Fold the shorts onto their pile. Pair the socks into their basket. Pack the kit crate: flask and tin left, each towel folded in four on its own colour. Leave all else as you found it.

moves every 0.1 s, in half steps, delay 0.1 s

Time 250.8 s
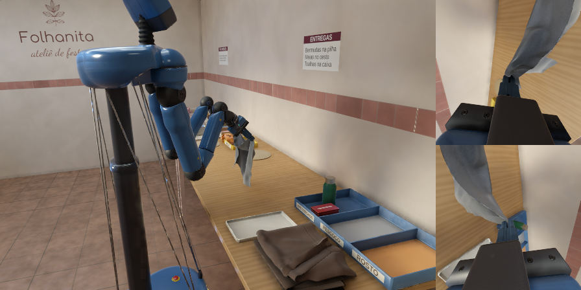C516 R539605627568570522567429521002e469621570 L519605686568570521432571480002e433624655

R504496496 L499496518
R506496494 L499496522
R508496495 L498496524
R508496495 L499496522
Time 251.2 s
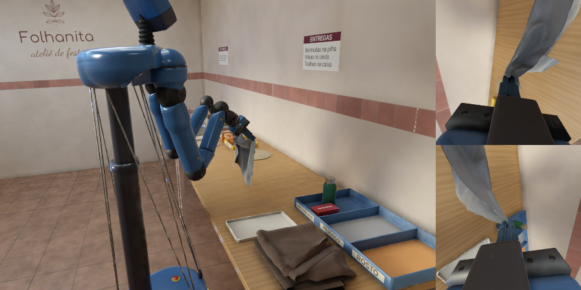C516 R540604626568570522567429521002e469621570 L519605690568571521432571480002e434624656

R508496493 L497498522
L499498518
R502498496 L501498514
L501498508
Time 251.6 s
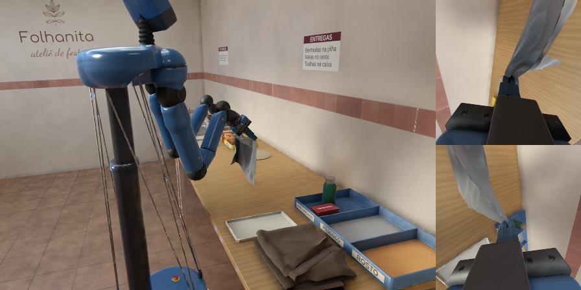C516 R542604625568570522567429521002e470621570 L519604695568570521432571480002e436624658

R500500498
hold
hold
hold
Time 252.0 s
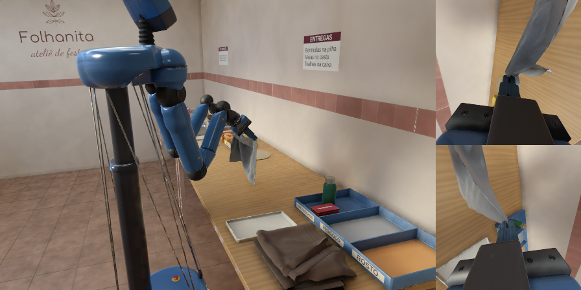C516 R542604625568570522567429521002e470621569 L519604696568570521432571480002e436623658

hold
hold
hold
hold
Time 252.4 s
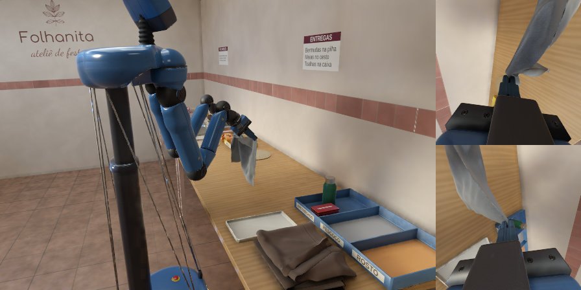C516 R542604625568570522567429521002e470621569 L519604696568570521432571480002e436623658

hold
hold
hold
hold
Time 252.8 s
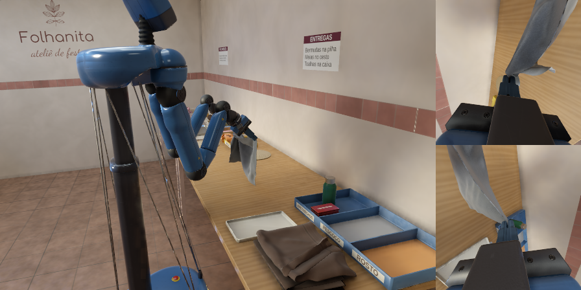C516 R542604625568570522567429521002e470621569 L519604696568570521432571480002e436623658

hold
hold
hold
hold
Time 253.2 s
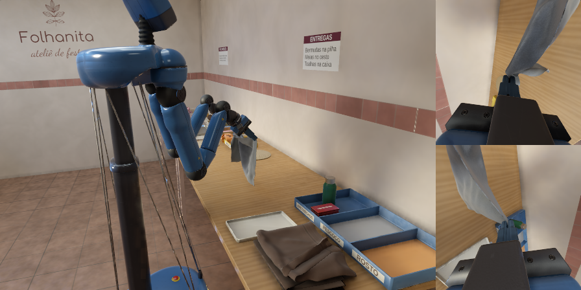C516 R542604625568570522567429521002e470621569 L519604696568570521432571480002e436623658

hold
hold
hold
hold
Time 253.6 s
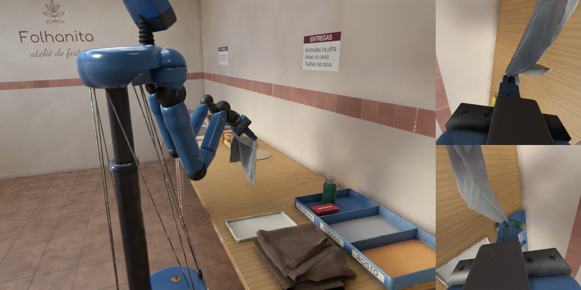C516 R542604625568570522567429521002e470621569 L519604696568570521432571480002e436623658

hold
R502500500 L498498506
R502500500500500502500 L497496510500500502500
R502498500500500504500 L499498514500500504500
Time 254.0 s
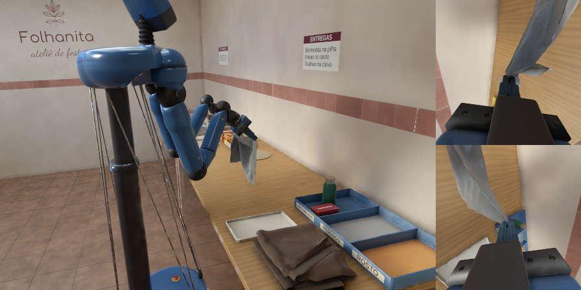C516 R542604625568570522567429521002e470621569 L519604696568570521433571480002e436623659

R502498502498500504500 L499500514500500504500
R504500502498500504500 L499502516498500504500
L497500516498500504500
R502498502500500502500 L497498514500500504500
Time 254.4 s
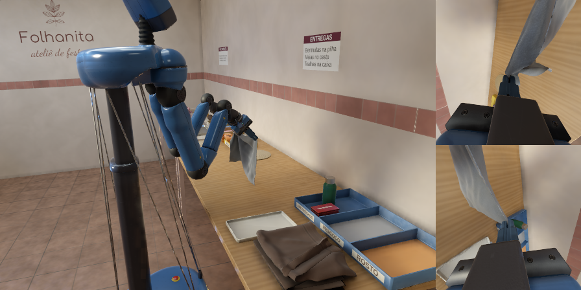C516 R543604625566572521569431522002e472620571 L519604699566572521431569479002e439623661

R502498502500500504500 L497498510
L498498506500500502500
hold
L500500500
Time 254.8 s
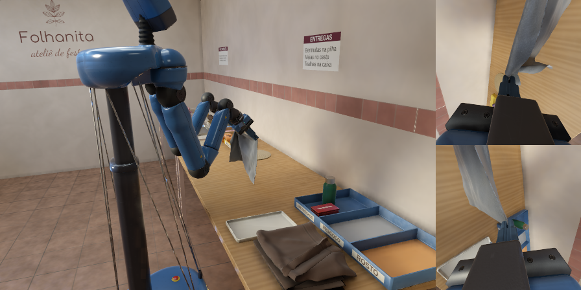C516 R543604626564574521570432522002e473620572 L518604702564574520429567479002e440622663

hold
hold
hold
hold
